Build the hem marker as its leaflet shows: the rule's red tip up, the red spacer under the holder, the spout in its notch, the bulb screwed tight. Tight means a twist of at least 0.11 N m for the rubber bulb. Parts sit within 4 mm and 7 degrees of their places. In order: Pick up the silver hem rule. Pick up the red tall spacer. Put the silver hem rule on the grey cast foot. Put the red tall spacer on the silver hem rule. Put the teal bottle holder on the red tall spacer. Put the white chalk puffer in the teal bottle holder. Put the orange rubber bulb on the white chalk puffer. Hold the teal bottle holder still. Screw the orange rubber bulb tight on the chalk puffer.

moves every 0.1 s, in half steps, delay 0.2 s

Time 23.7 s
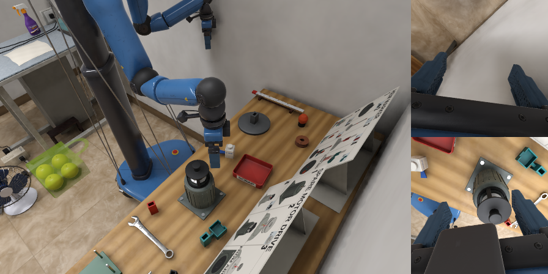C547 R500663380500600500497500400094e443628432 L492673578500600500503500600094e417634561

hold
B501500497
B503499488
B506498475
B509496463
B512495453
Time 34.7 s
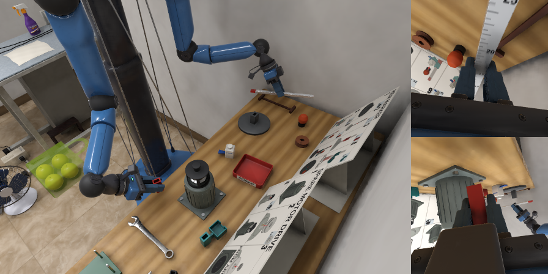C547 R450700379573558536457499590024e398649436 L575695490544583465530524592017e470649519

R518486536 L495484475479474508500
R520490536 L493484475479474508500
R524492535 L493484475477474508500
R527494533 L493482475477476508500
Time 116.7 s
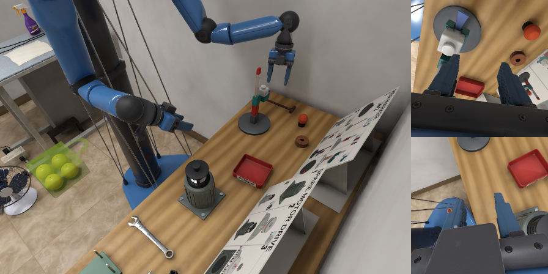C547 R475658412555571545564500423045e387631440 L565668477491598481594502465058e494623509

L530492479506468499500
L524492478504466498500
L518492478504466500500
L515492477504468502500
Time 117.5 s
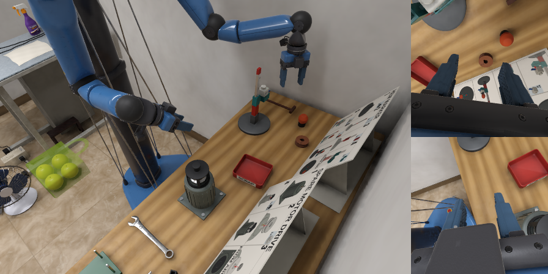C547 R475658412555571545564500423045e387631440 L576665467499599487599503516061e502617502

L512494481504466502500
L512494481504466502500
L510494479504468502500
L510492479502468500500
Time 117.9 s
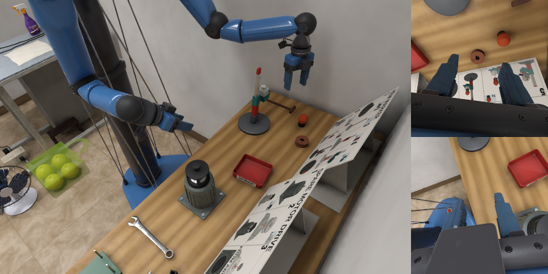C547 R475658412555571545564500423045e387631440 L578664462501600490591503541061e504614498

L510494479502468500500
L510494479504468502500
L508492479504468502500
L510492479504468502500
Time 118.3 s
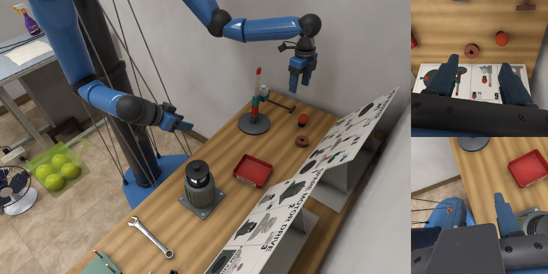C547 R475658412554571545564500423045e387631440 L581662457502600493578503563061e507610495

L510494479504468502500
L513492477504466502500
L513492477504466502500
L512492479502470502500
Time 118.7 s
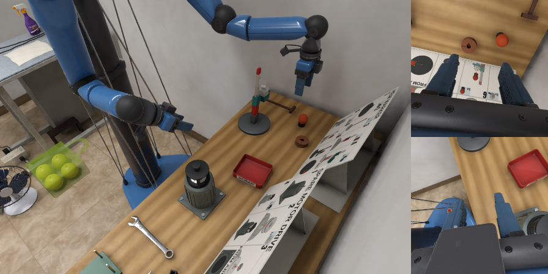C547 R475658412555571545564500423045e387631440 L583661453501600496560502580061e511605490

L508494483502476500500
L503494488502482500500
L503496494500490500500
hold
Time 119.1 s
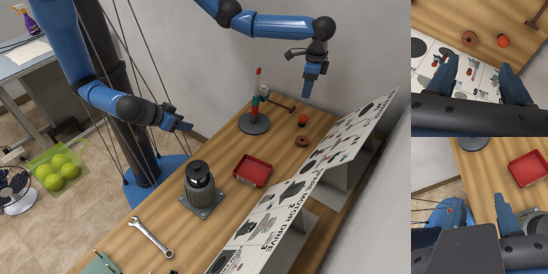C547 R475658411554571545564500423045e387631440 L585660448500600499539501592061e515598486

L500500500500500500500
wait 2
B500501500
B500508500
B501522500
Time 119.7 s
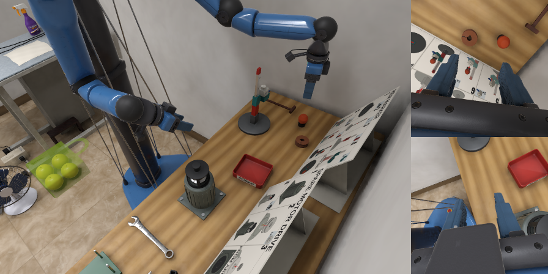C547 R475658412554571545564500423045e387631440 L586659447500600499535501594061e516597485

L501500506 B502534500
B502539500
B502536500
B501526500
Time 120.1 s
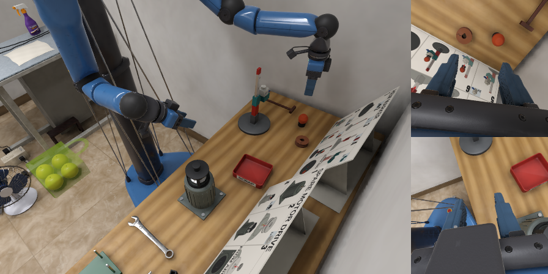C547 R478658417555570546564500423045e391631447 L589659453500600500535500594061e520597493

B501511500
hold
hold
hold
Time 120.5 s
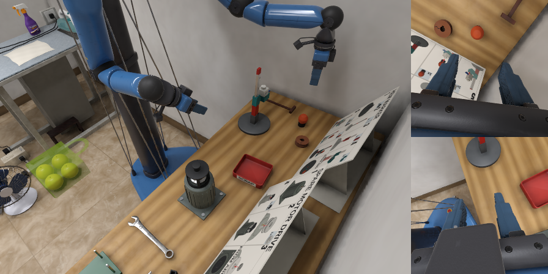C547 R487658432554572544564500423045e397631458 L597660467499600498535502594061e526597503

hold
hold
hold
hold
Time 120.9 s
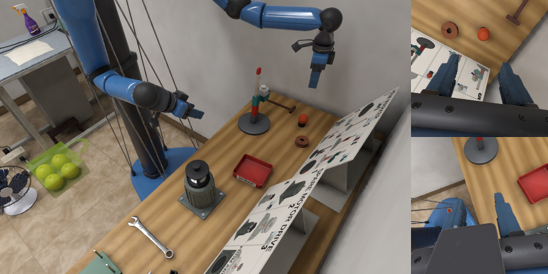C547 R484658427555570545564500423045e396631457 L595659462500600500535500594061e525597502

hold
hold
L496498496 B500500500
R500506502e500506500 L500506502e500506500
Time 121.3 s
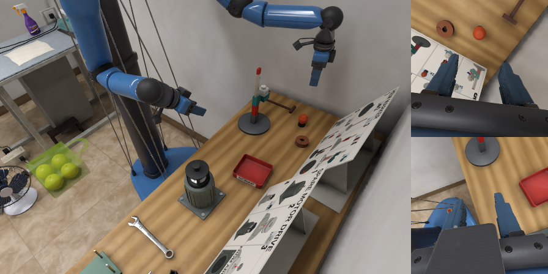C547 R486658429554571545564500423045e397631457 L596660465500600499535501594061e526597503

R503516506e500518500 L503518506e500518500
R504528504e500530500 L503530506e500530500
R500538500e500538500 L502538500e500536500
R498548498e500540502 L498546496e500540500
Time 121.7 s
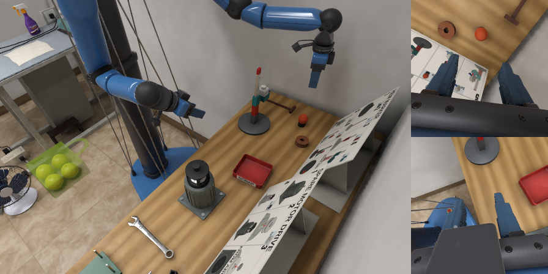C547 R485660429555571545564500423045e397633457 L595661464500600499535501594061e526599503

R498550496e498540502 L498548496e500540500
R498542498e500540500 L498542498e500540500
R500540502e500540500 L500542502e500540500
R500538502e500540500 L500540502e500540500
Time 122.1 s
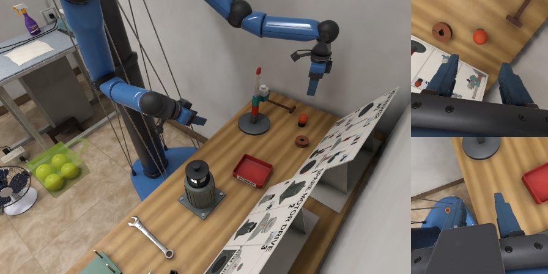C547 R485670429554571545564500423045e397642457 L596672464500600499535501594061e526608503

R500538502e500540500 L500538502e500540500
R500538500e500540500 L500538500e500540500
R500540500e500540500 L500540500e500540500
R500540498e500540500 L500538500e500540500
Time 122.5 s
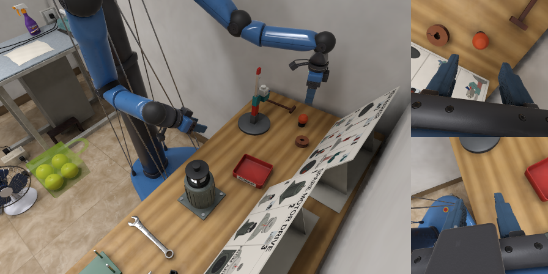C547 R485679429554571545564500423045e397651457 L596681464500600499535501594061e526617503

R500538500e500540500 L500536500e500540500
R500538500e500540500 L500538500e500540500
R500538502e500540500 L500540500e500540500
R500538500e500540500 L500538500e500540500
